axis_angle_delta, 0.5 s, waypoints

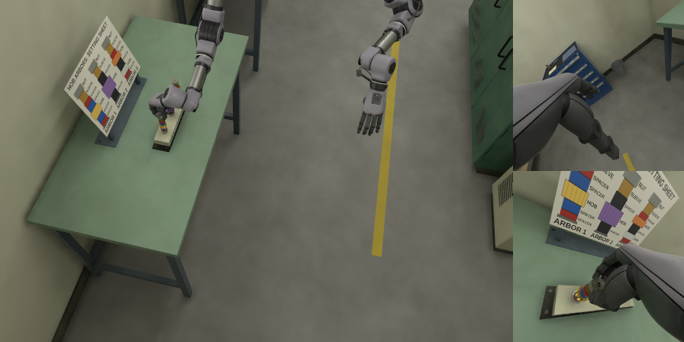R 499 -393 161, 1 0 -100, -46 -89 -1, 22, tips 15 27 124, 22 65 125, 5 65 124, -12 43 56, -28 40 51. L 408 432 305, 0 0 -100, -100 0 0, 96, tips 15 12 123, 26 -105 124, 5 -106 125, -16 -106 122, -40 -102 103. Base. Camera 1511 223 1677, -49 -9 -87, -23 97 3

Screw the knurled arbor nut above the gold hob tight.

right position: 0.0 0.0 0.1; rotation: -0.02 0.03 -1.00 18.8; gripper: 2.5; thumb: 0.0 -0.2 0.0; index: 0.0 0.2 0.0; middle: 0.0 0.1 0.0; ring: 0.0 0.0 0.0; little: 0.0 0.0 0.0
left position: 0.0 0.0 0.0; rotation: -0.80 0.58 -0.12 0.1
base: 0.0 0.0 0.0
